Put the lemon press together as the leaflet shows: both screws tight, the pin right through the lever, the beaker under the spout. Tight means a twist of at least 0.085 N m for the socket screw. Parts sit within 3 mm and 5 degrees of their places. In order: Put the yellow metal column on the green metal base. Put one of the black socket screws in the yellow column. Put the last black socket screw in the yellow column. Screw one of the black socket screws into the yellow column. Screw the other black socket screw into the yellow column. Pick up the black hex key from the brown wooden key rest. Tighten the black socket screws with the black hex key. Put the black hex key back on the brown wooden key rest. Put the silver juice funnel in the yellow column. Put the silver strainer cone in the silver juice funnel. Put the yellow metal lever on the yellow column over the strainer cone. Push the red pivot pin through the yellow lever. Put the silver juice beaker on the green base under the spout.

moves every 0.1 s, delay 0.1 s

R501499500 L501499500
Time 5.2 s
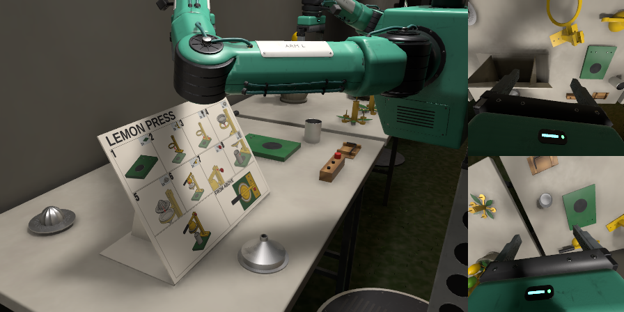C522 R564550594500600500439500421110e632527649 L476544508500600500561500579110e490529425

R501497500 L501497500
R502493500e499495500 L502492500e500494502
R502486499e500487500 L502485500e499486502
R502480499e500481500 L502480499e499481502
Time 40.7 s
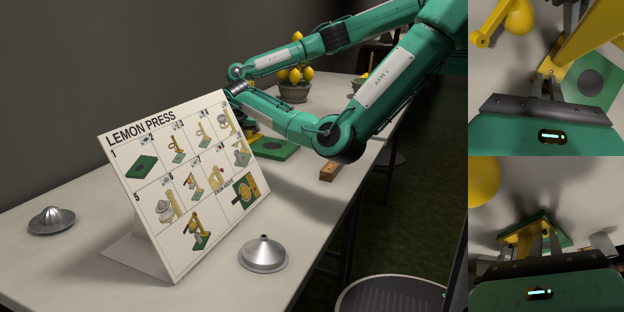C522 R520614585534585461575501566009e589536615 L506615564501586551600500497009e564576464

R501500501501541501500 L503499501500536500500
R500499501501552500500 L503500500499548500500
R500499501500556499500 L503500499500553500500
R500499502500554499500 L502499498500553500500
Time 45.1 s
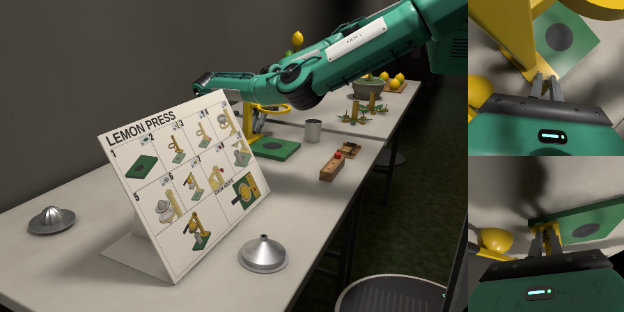C522 R519614585475586456587500450016e614539646 L508614563549586513526500403016e544553488

R504500499500450500500 L499500501501446500500
R503498499500446500500 L499500501500445500500
R503498499501445500500 L499499501500447500500
R503499500501451500500 L499498501501455500500
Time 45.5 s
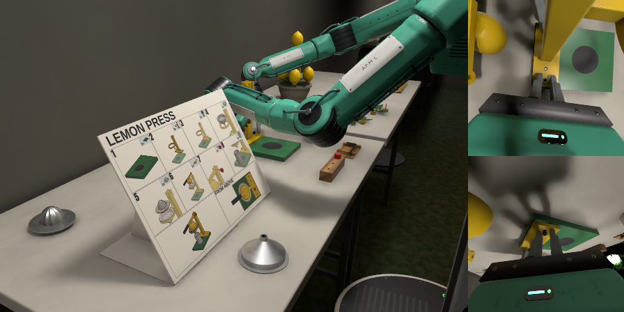C522 R520615585512586450597500522016e600538632 L507615563524586545588500453016e554568468

R503499501501461500484 L500498500501466500484
R503499502501490501500 L501499500500492500500
R501499501501521501500 L502499501500519500500
R500499501501542500500 L504500502500539500500
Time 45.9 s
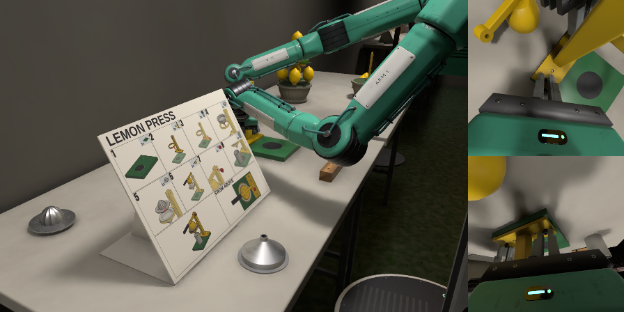C522 R520615585534586461575500566009e589535616 L506614563502586552600500496009e562575462

R499499501501553500500 L504500501500550500500
R499499501500555500500 L504500500500553500500
R500498502500554500500 L504500500500553500500
R501498502500549500500 L503500499501553501500
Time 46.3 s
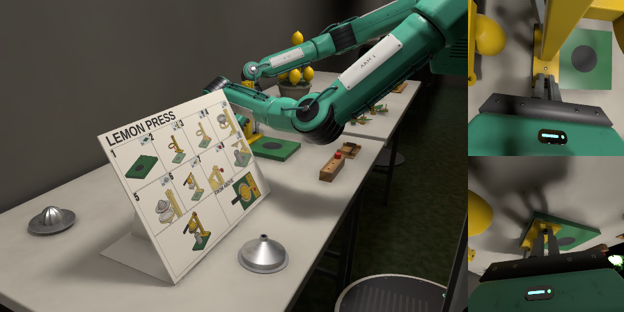C522 R519615584500586449600500501009e605539637 L506614563535586538575499434009e550563472

R502498502500544499500 L503500498501552501500
R503498502500536499500 L502499498501545501500
R503498502499527499514 L502499498500535501514
R504498501499508499507 L502499499500510501507
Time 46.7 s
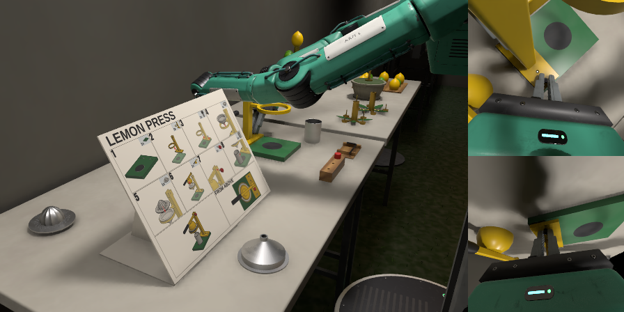C522 R518615585468586460579501439009e614537648 L507614562552585504508500400009e543548495

R504497499500487499500 L502499500501483501500
R502498497500472500500 L501500499501464500500
R501499496500464500500 L500500499500454500500
R502500497501456500500 L499500500500449500500
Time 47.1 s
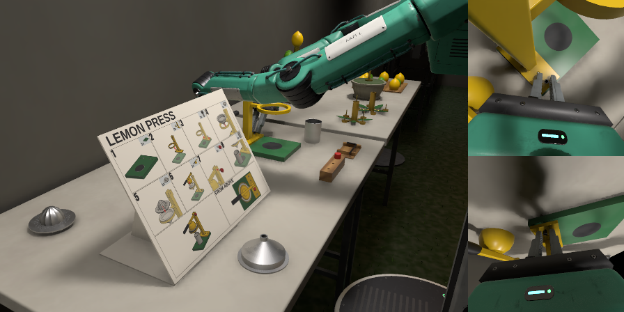C522 R519614585473586456586500448016e614537647 L507614563550586512523500403016e544552490

R503499498500450500500 L499499501501447500500
R504499499500447500500 L499499501501446500500
R504499499500445500500 L499499501500446500500
R503499500501449500500 L499499501500452500500
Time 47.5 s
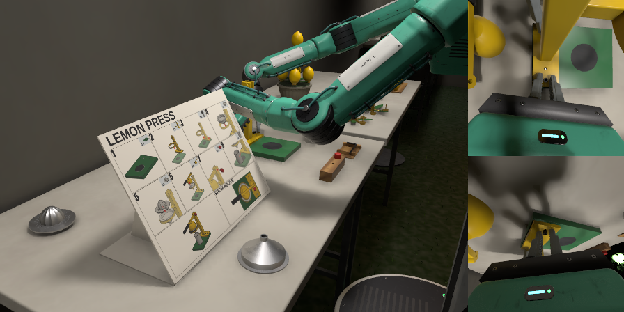C522 R520615585509586449598500518016e601537633 L506614563527586544585500448016e553567468

R503499501501457500484 L500499500501462500484
R502499501501483500500 L501499500501486500500
R500499500501517501500 L502499501500514500500
R499500500501539501500 L503499502500535500500
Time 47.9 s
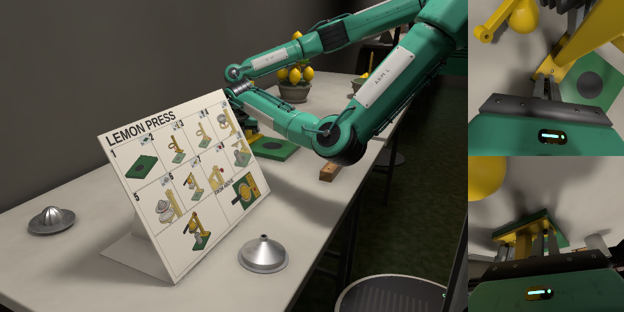C522 R520615585536585462574499567009e588534614 L506614563501586552600500497009e562575461

R499499500501551501500 L504499501500548500500
R499499500501555501500 L504500500500553500500
R499499501500554500500 L503500499500554500500
R500499501499549500500 L503500498500552501500
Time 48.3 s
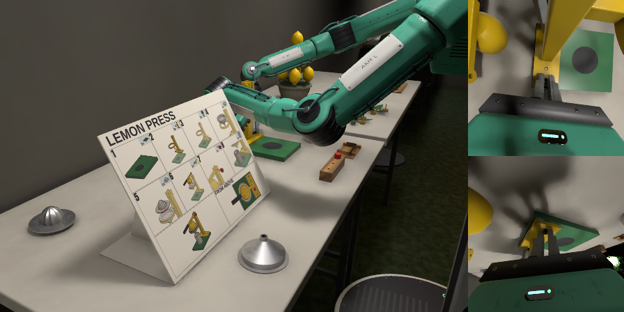C522 R519615584501586449600501504009e604538637 L506614563533586540577499436009e550564471

R500499501499545500500 L502499497501552501500
R501498501499537499500 L502499497501547500500
R502498501499530499514 L502499497500539500514
R503498500500513499507 L502499498500516501507
